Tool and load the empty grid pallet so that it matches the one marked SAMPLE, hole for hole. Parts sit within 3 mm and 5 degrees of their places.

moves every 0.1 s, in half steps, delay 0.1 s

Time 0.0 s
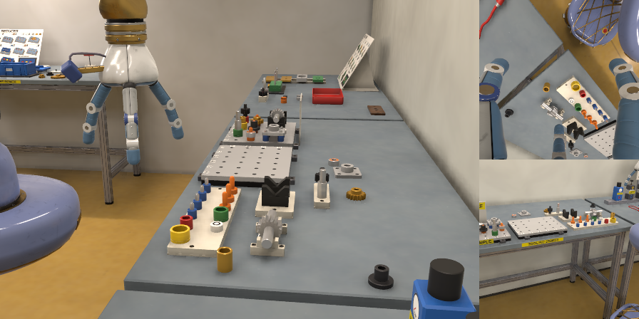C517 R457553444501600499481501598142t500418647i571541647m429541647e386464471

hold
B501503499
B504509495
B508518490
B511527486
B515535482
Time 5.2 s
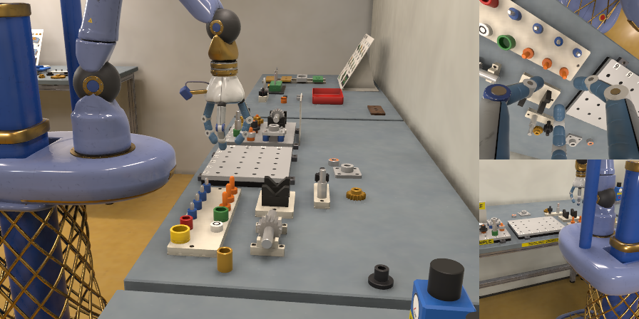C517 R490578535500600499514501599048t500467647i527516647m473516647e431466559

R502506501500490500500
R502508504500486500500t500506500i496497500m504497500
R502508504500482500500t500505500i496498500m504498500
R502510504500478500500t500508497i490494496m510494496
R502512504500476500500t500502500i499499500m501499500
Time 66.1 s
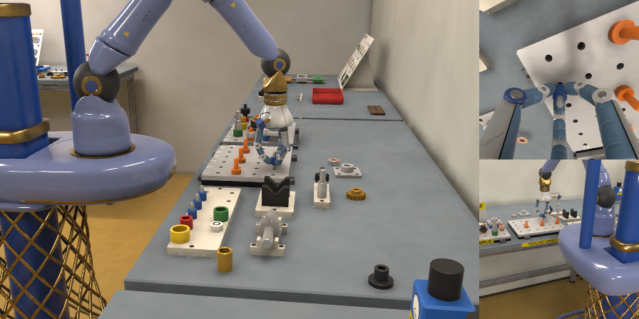C517 R522603575502600500447501585014t500486646i513508646m487508646e466482563

R500508500
R500508500
R500508500
R500508500
R500508500
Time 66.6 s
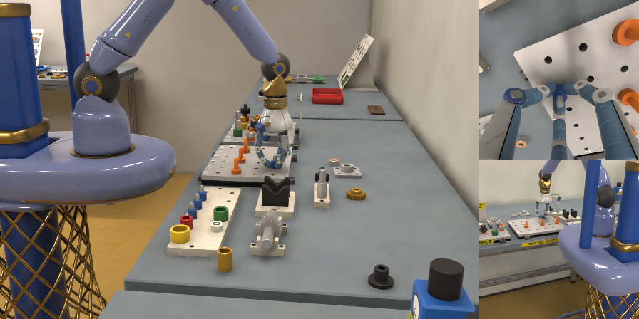C517 R522605574502600500447501585014t500486646i513508646m487508646e467483563

hold
R500504500
hold
hold
R500500500
hold
hold
hold
R500500500
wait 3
Rt500510495i487493493m514492492
Rt500503499i496498498m504498498
Rt500499500i501500500m499500500
Rt500499500i501501500m499501500
Rt500498500i501501500m499501500
Rt500498500i502501500m498501500
Rt500492500i505503500m495503500
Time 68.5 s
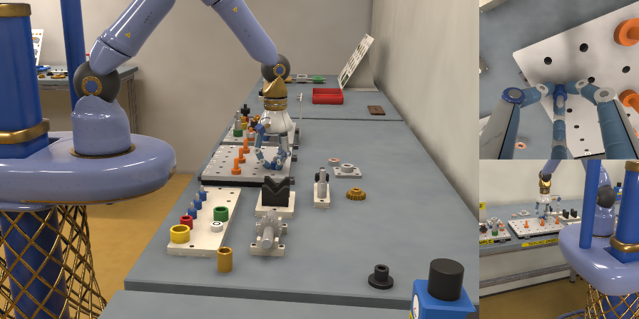C517 R522606574502600500447501585019t500484646i516509646m485509646e467483563

Rt500492500i507504500m493504500
Rt500493500i505502500m495503500
hold
hold
hold
R500490500
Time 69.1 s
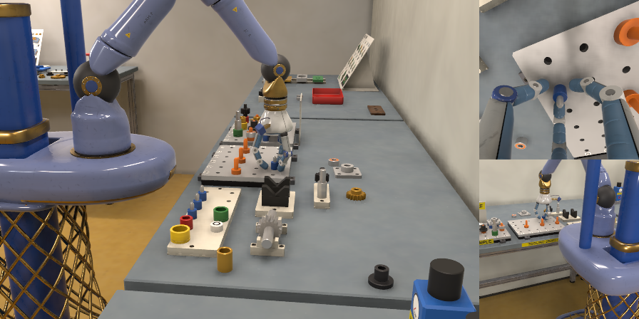C517 R522606575502600500447501585034t500475647i522512646m478513646e467483563

R499480502
R497472500
R498468499
R498460499
R495456496
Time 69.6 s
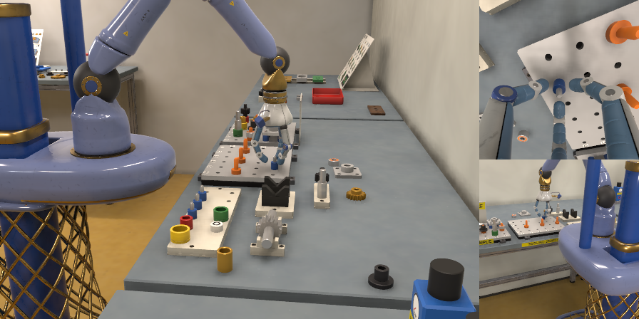C517 R521600575502600500447501585034t500475647i522512646m478513646e464481563

R485466483
R474478469
R465488460
R459496455
R453500453
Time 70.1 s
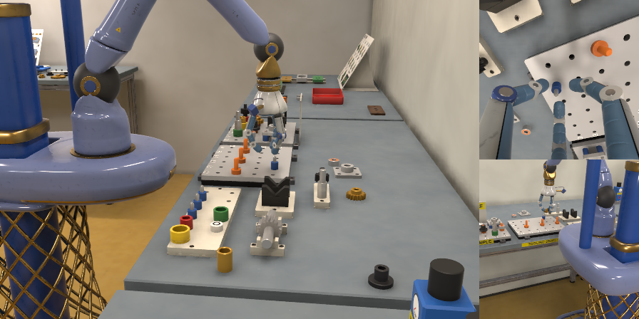C517 R516593569502600500447501585034t500475647i522512646m478513646e456475560

R449500455
R449500455
R452502452
R451504449
R453502450
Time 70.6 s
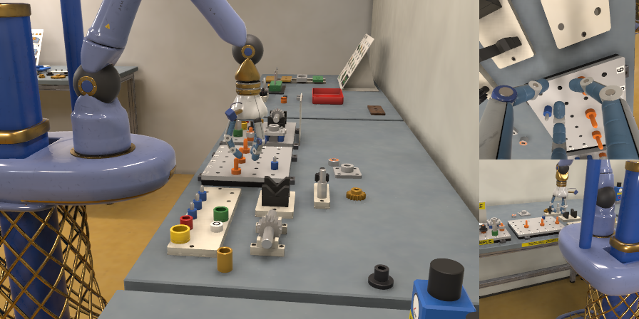C517 R503593556502600500447501585034t500475647i522512646m478513646e447471556

R452500452
R452500452
R453498453499500502500
R454498456
R455500457
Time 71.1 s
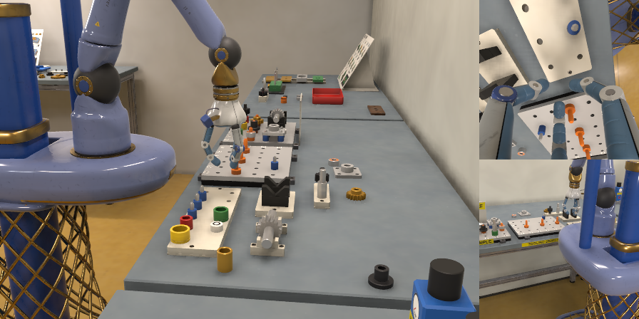C517 R490593542502600500447501585034t500475647i522512646m478513646e438468553

R458500459
R463498460
R467500464
R474508469
R480514477499500502500
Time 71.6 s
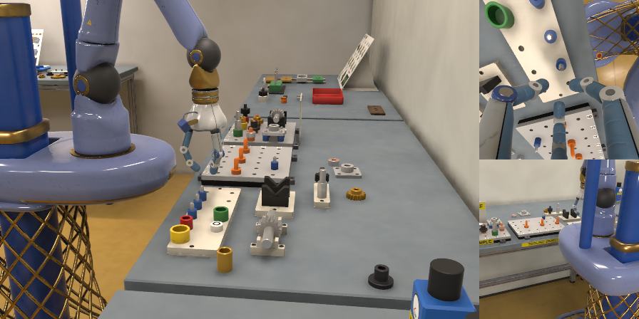C517 R479593531502600500447501585034t500475647i522512646m478513646e433467552

R487518487
R497520495
hold
R500504500
hold
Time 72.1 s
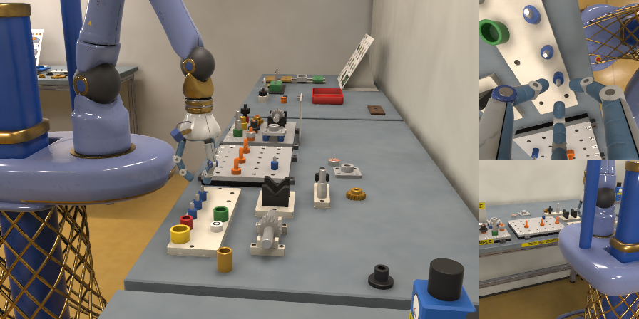C517 R476597528501600500447501585034t500475647i522512646m478513646e435468549

hold
hold
R500504500
R500510500
R500512500
R500510500
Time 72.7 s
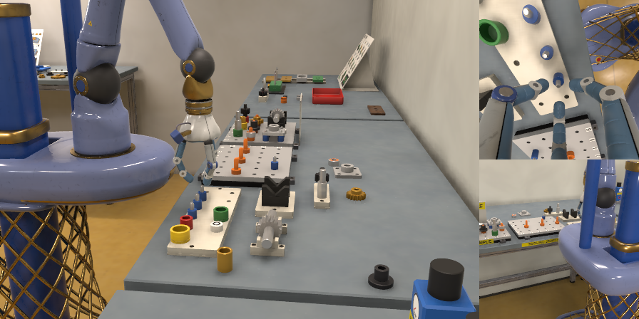C517 R476599528501600499447501585034t500475647i522512646m478513646e436468549

R501508498
R501510498
R502510501
R502510501
R500512500
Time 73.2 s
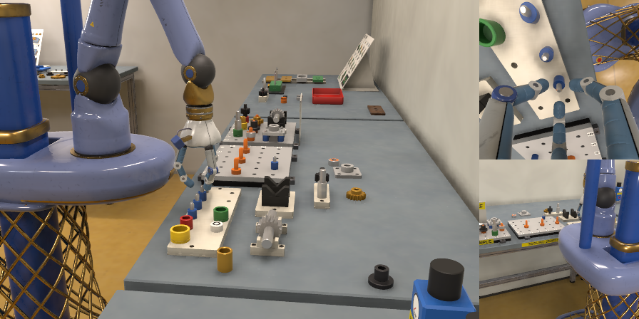C517 R477601528501600500447501585034t500475647i522512646m478513646e439469547

R500512500
R500510500
R500510500
R498510499
R498510499
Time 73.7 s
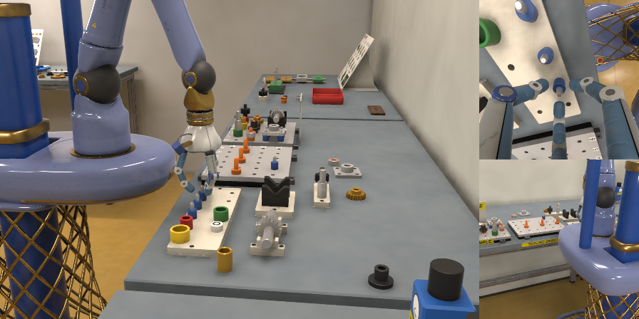C517 R477605528501600500447501585034t500475647i522512646m478513646e442470546

R501510498
R501512498
R500512500
hold
hold
